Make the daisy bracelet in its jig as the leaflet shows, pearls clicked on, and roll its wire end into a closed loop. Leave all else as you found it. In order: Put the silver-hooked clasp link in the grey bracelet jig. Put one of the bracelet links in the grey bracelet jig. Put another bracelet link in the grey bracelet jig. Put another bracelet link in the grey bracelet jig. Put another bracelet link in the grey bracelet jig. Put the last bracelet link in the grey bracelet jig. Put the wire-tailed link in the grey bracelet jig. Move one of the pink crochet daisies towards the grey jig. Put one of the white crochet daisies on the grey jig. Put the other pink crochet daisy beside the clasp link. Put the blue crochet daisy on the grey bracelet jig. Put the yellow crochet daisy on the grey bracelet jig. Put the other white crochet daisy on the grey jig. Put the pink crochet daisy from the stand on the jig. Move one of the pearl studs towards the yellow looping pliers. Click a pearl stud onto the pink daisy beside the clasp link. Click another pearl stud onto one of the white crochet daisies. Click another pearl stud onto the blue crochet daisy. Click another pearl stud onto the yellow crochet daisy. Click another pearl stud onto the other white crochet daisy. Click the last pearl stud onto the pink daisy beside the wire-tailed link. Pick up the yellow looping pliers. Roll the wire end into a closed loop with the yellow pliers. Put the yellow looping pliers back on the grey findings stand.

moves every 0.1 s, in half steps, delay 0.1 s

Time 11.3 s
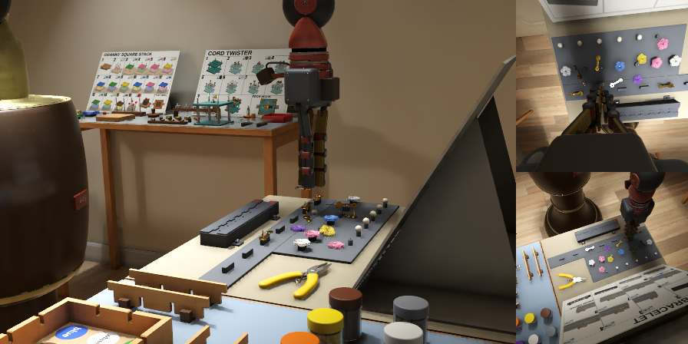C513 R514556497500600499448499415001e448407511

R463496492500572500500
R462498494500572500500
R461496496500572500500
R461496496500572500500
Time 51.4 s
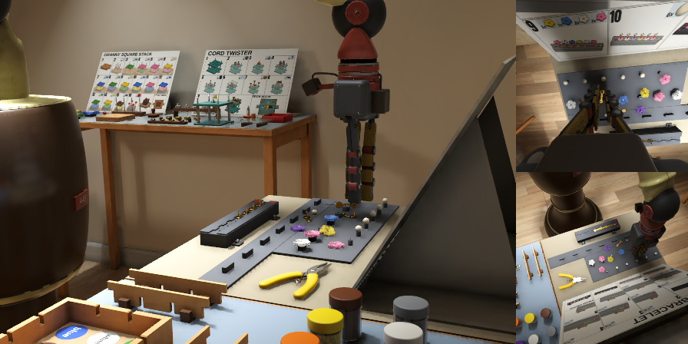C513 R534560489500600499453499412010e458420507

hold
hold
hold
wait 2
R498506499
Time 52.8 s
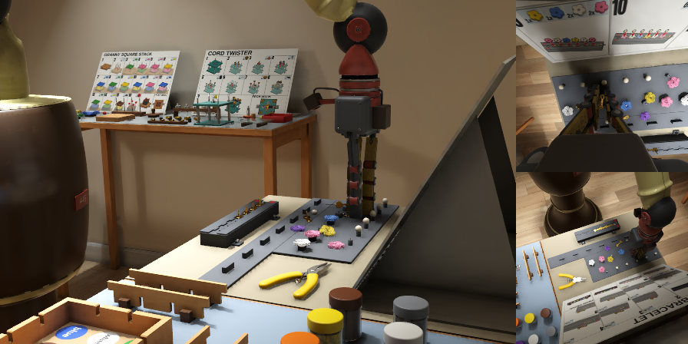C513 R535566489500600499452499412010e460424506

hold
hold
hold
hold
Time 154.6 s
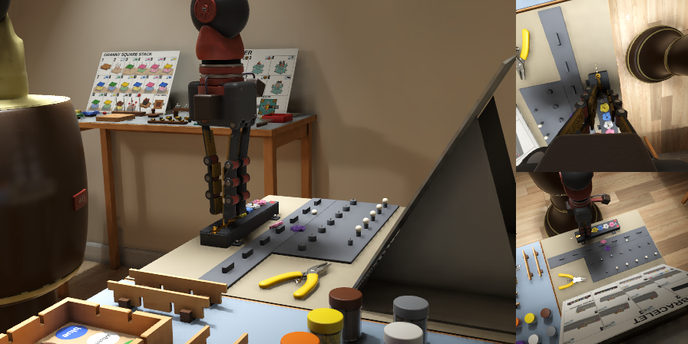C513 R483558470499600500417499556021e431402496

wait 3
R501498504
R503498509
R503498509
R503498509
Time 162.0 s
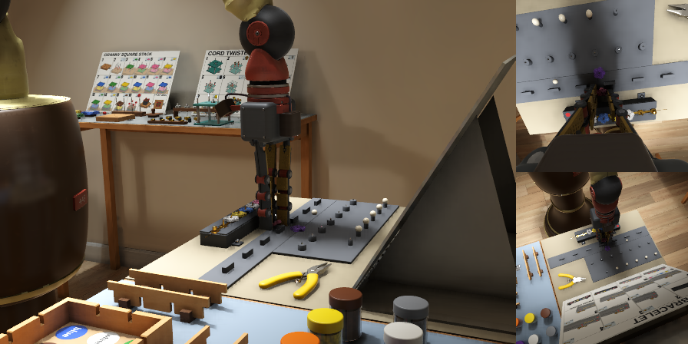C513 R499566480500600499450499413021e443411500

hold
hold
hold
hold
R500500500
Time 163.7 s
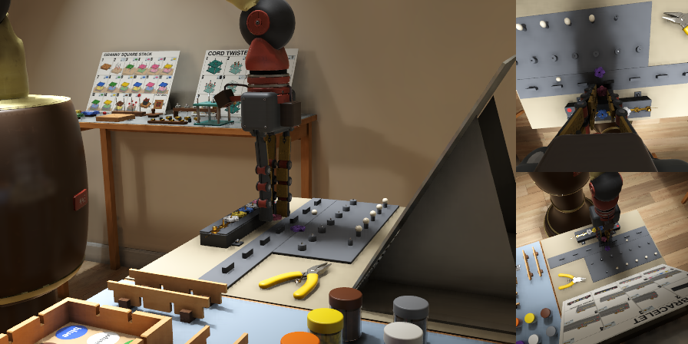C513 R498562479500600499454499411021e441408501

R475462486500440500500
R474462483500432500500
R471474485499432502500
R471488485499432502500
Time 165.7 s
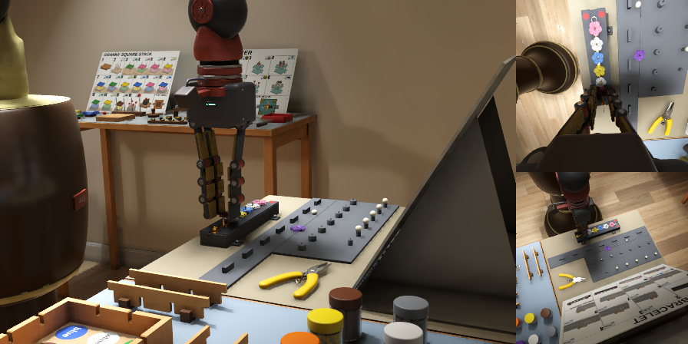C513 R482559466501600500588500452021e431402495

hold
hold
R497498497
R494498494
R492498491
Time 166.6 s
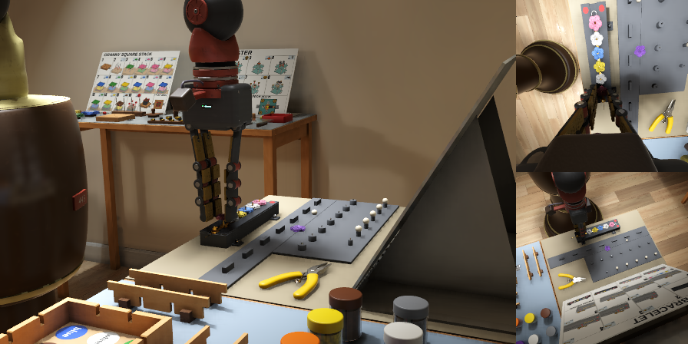C513 R481559465501600501588500453021e430402494

R497502501
R497508501
R497510501
R498508499
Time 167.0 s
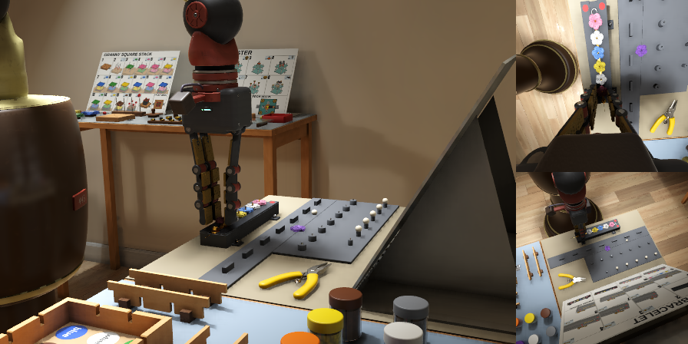C513 R481561464501600500588500453021e431403493

R497494501
hold
hold
hold
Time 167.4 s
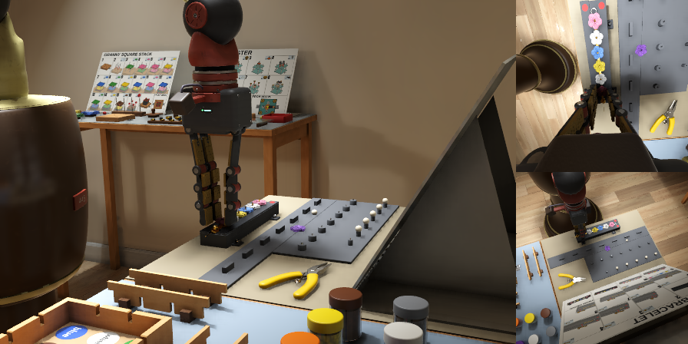C513 R481560464501600500588499453021e431403493

hold
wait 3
R498498499
hold
R500498500
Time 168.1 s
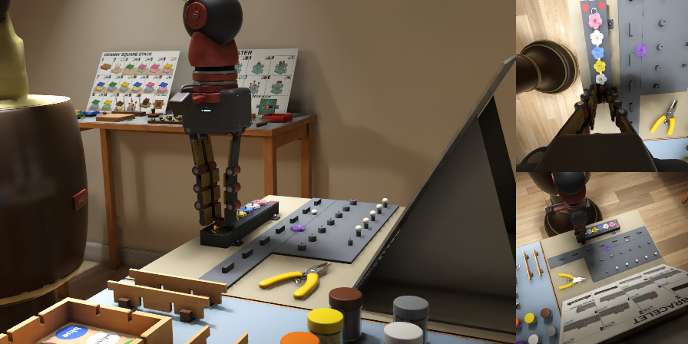C513 R481560464501600500588500453021e431403493

R499498502
R499498504
R497498503
R497498501
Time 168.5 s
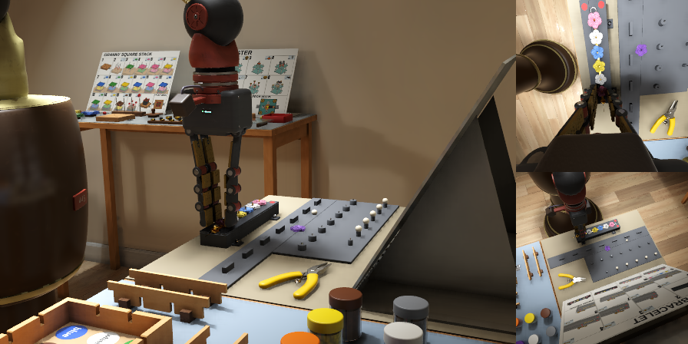C513 R481561464501600501588500453021e431403493

R497500501
R497500501
R497502501
hold
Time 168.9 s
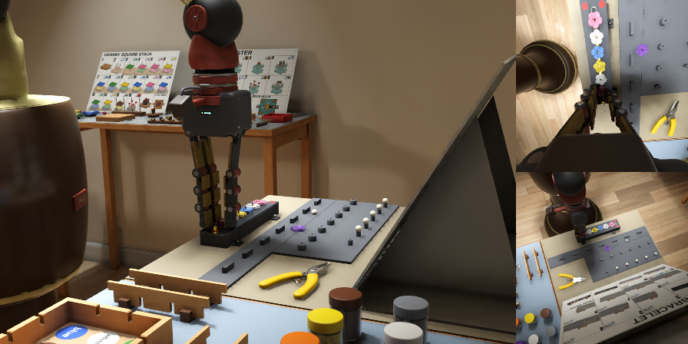C513 R481561464501600501588500453021e431403493

hold
hold
hold
hold
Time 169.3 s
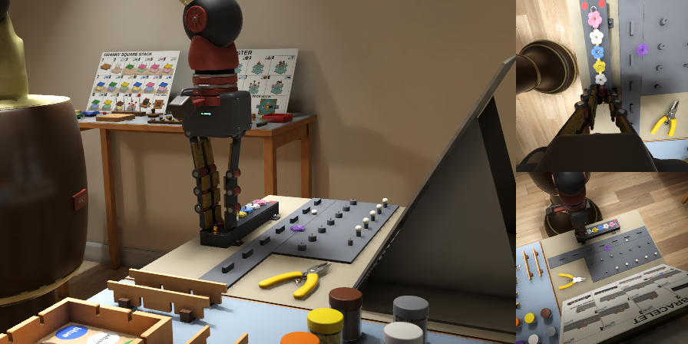C513 R481562464501600500588499453021e431404493

hold
R497500501500500500515
R497500501500500500507
hold
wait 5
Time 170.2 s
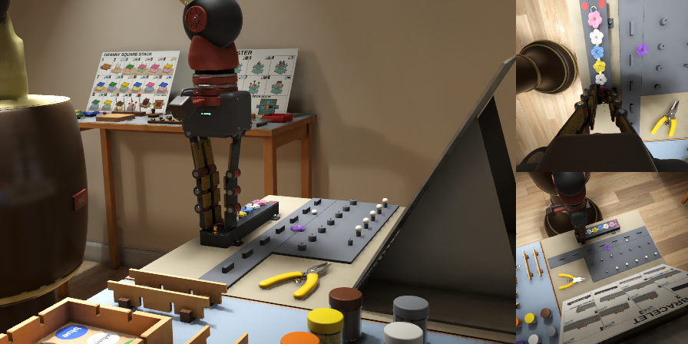C513 R481562464501600501588499453021e431404493

hold
hold
R497492501
R497480501
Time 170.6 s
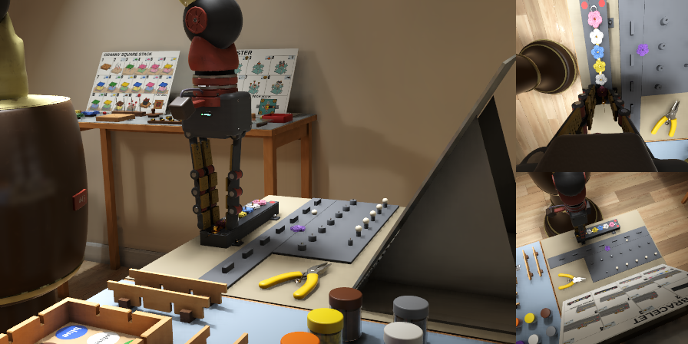C513 R481562464501600501588500453028e432404493

R505470504498498499487
R520472510
R542480520500494500500
R573488529502490501500
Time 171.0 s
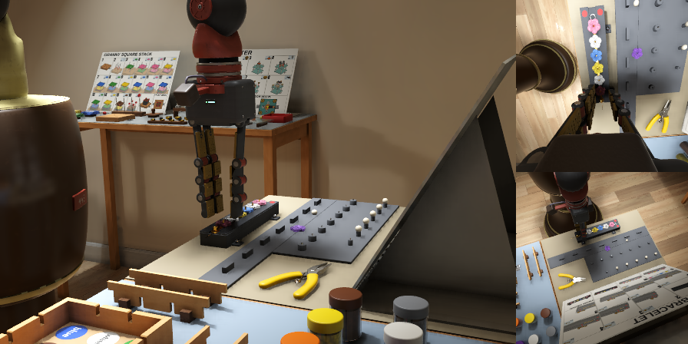C513 R482558465501600500588499453028e430401494

R596490535500488500500
R603494539500488500500
R602496541501486498500
R601496538501486498500
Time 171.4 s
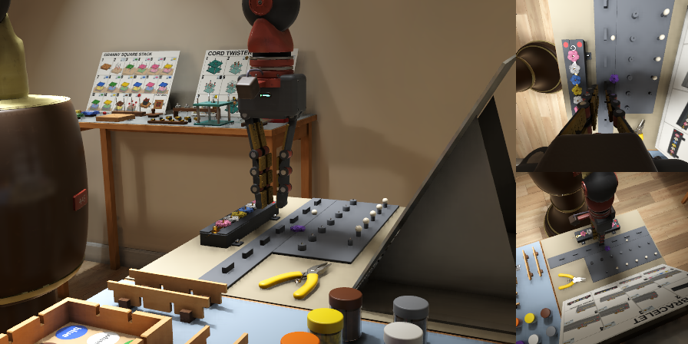C513 R503556472500600500592500461015e439406498

R602494536501486498500
R604494537501488498500
R602498536501488498500
R594506534501488498500
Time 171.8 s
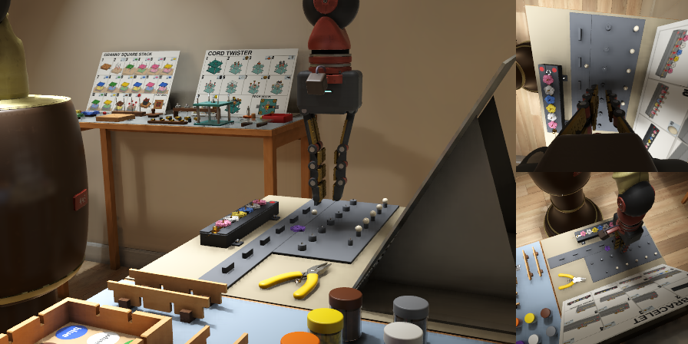C513 R525556479500600500595500470015e450414502

R579510527501490498500
R557506520501492496500
R531502514
R510504507
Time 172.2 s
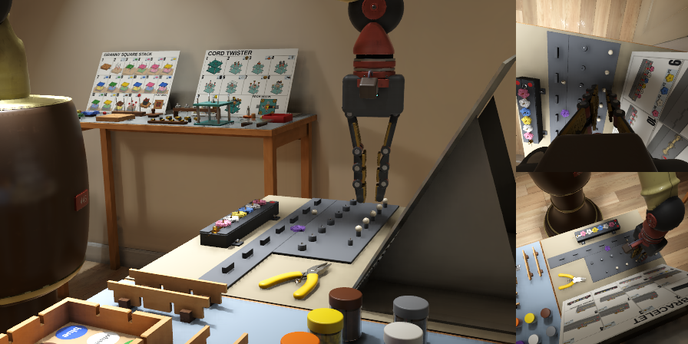C513 R541558484500600501597500477015e459423505

R499506504
R496506501
R498504499
hold
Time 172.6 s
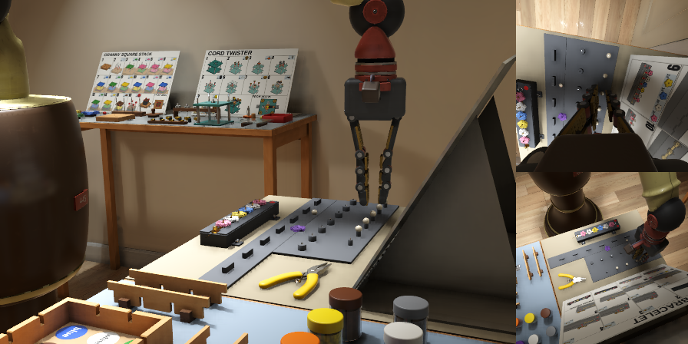C513 R541560485501600501597499477015e460425505

hold
hold
hold
hold
R497506501
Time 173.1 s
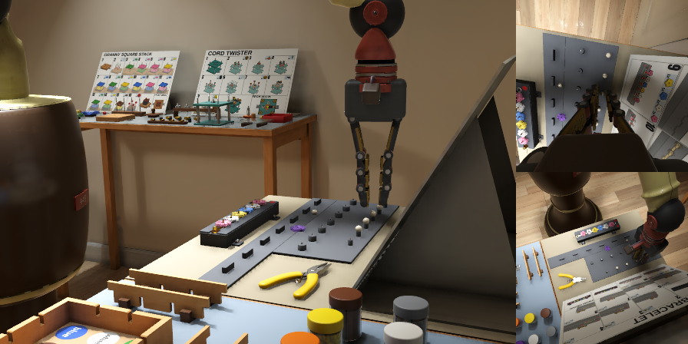C513 R541560485501600501597499477015e460425505

R497514503
R497518503
R497514501
R498510499
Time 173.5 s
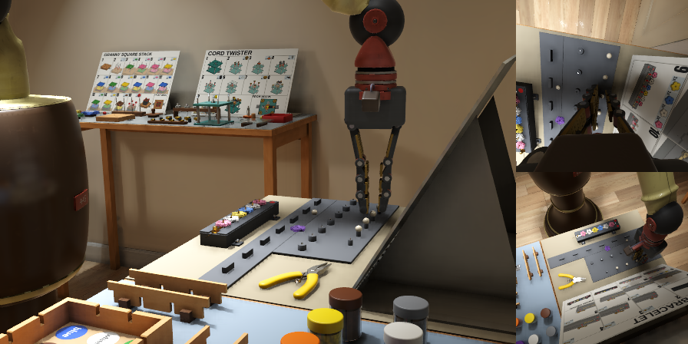C513 R542563485501600501597499477015e461427505

R497506501
hold
hold
R498496499500500500485
hold
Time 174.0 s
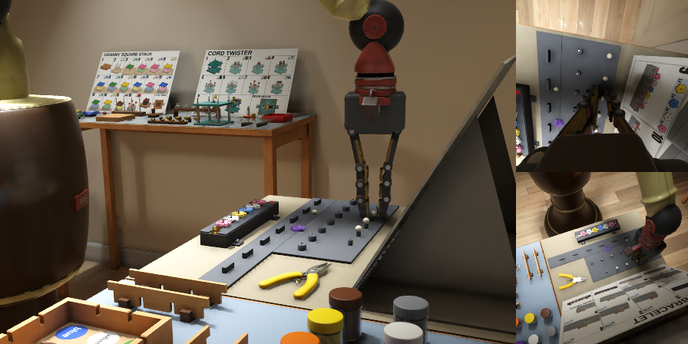C513 R541565485501600501597499477015e462428505

hold
hold
hold
hold
hold
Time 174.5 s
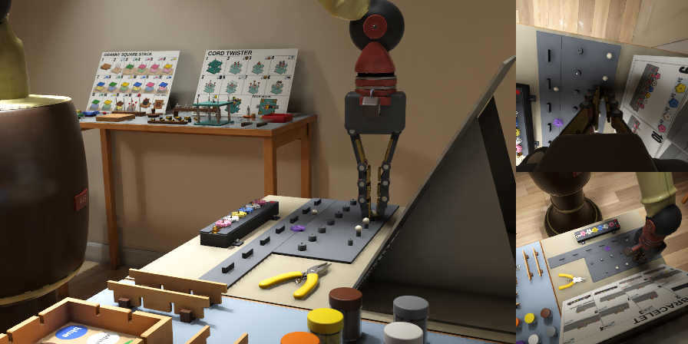C513 R541565485501600501597499477009e462428505

hold
R498494499
R498482499
R494468498
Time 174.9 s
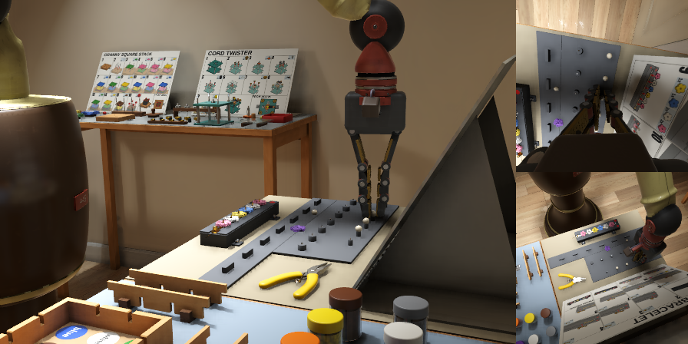C513 R541565485501600501597499477008e462428505

R482462503
R464464508
R436468516
R414472521
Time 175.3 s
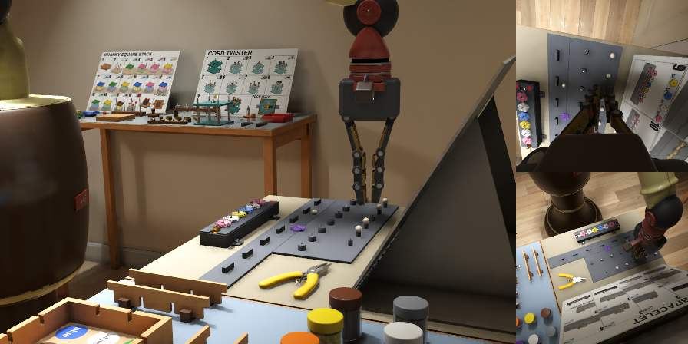C513 R538559486501600501597499477008e458422506

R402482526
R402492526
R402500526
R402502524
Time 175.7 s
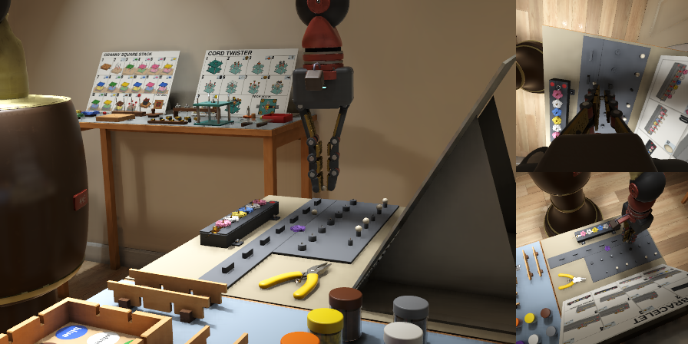C513 R520555491502600500597498477008e448410509

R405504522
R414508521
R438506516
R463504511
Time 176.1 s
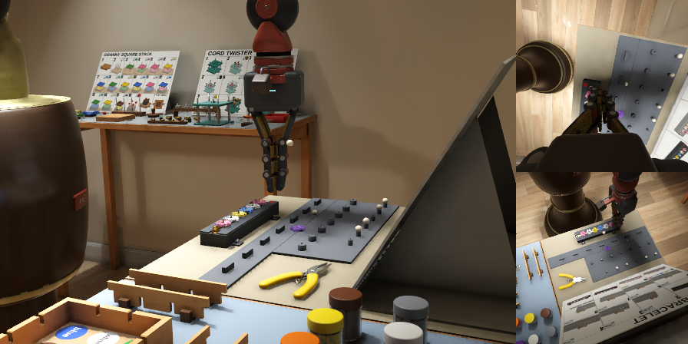C513 R501557496502600500597499477000e439403511

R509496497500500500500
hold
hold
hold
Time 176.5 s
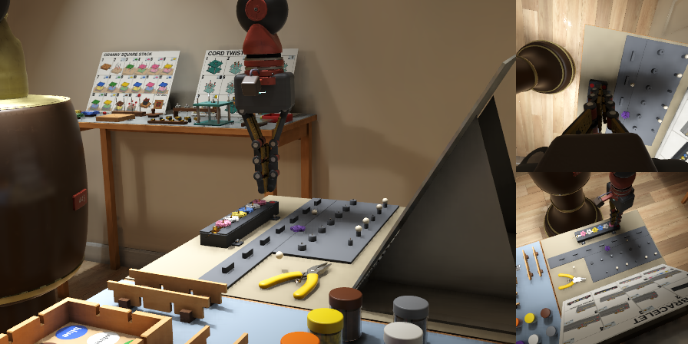C513 R500557497502600500597498477000e439402512

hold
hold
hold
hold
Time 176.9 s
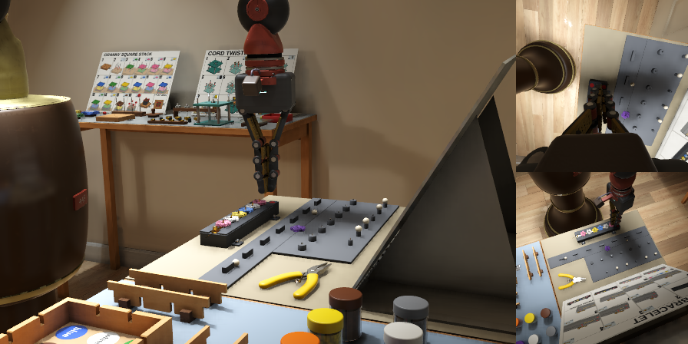C513 R499557497501600500597499477000e439402512

R511494491500500500515
R528490484500502500500
R551488470500504500500
R569488461500506500500
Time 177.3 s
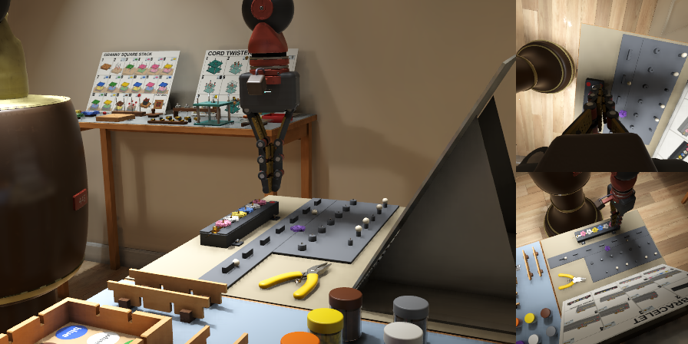C513 R502557495501600500597499477000e440403511

R577492455500506500500
R580494454500506500500
R578496453498506499500
R577496455498508499500
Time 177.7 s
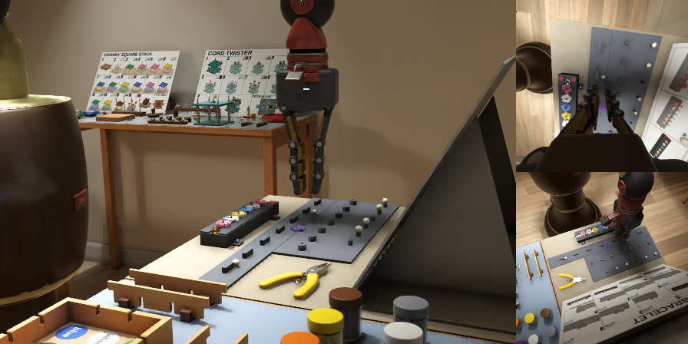C513 R517556486500600501596500473015e447410506

R571502460
R566510464499506497500
R548510473
R528504486
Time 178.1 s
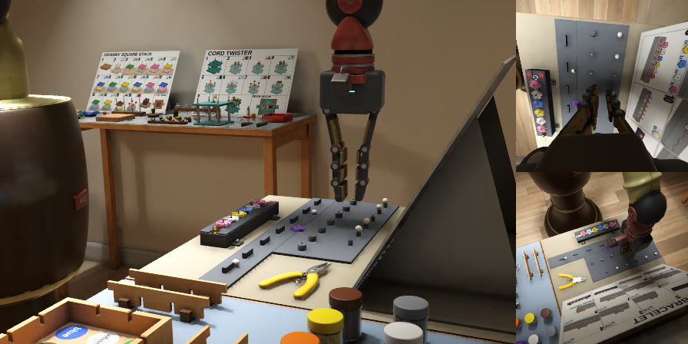C513 R533557477500600500595500468015e455419502

R512502495
R502506501
R497508503
R497506501
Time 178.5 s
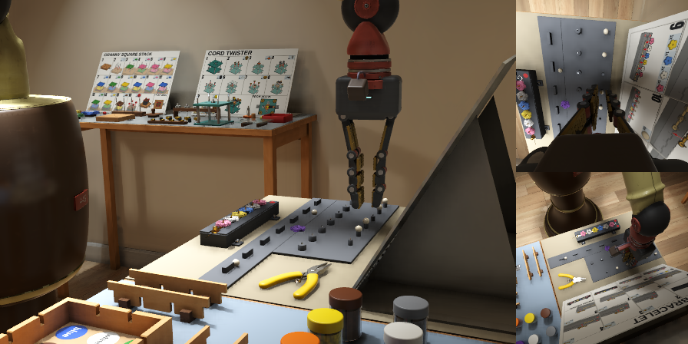C513 R537558475501600500595499468015e458423501

hold
hold
hold
R497496501
hold
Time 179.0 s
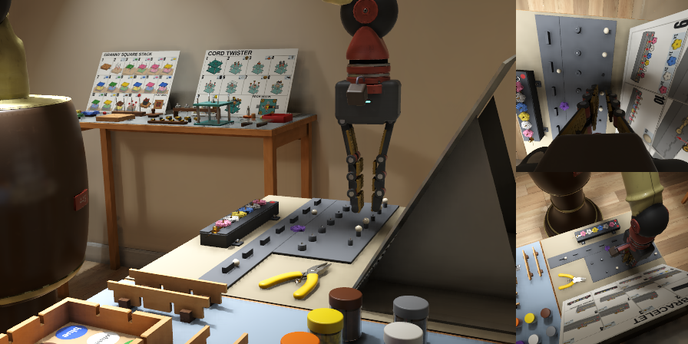C513 R537560475501600500595499468015e458424500

R499502502
R499510502
R497516501
R497518501
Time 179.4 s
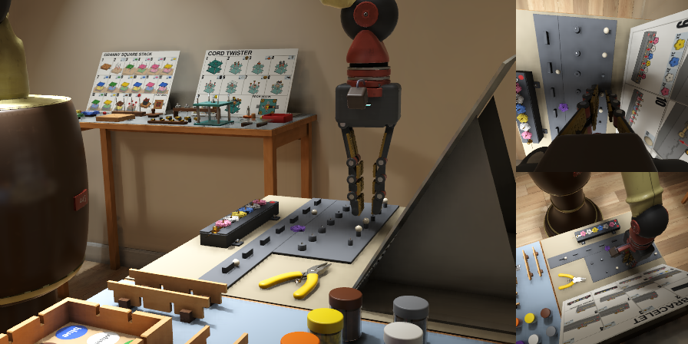C513 R537561475501600500595499468015e458425500

R497514501
R497510501
hold
hold
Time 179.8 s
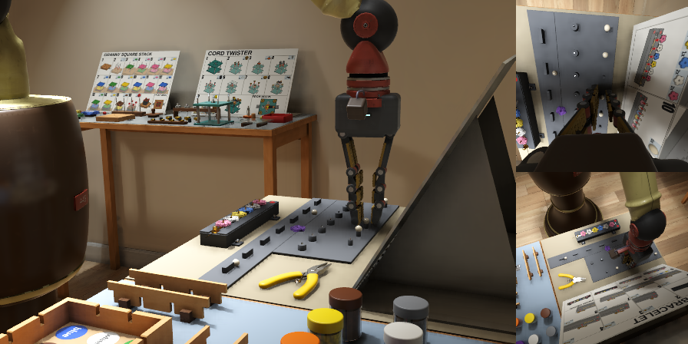C513 R537565475501600500595499468015e459427500

R497496501500500500485
hold
hold
hold
hold
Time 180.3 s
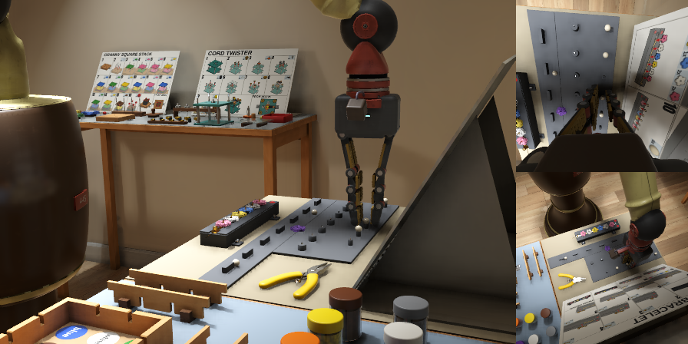C513 R537565475501600500595499468015e459427500

hold
hold
hold
R497494501
